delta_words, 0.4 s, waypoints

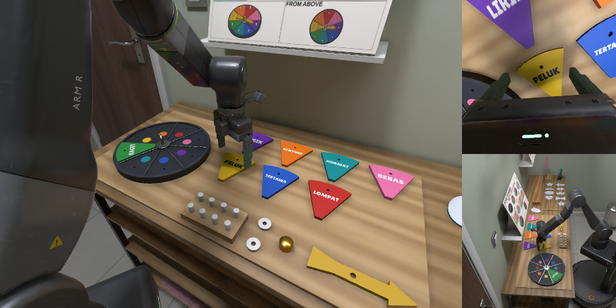R -10 398 528, 0 100 0, 60 0 -80, 110. Base. Camera 444, -3 61 79, 100 5 0

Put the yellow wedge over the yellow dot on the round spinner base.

R right 1 down 22 away 1 B500500500
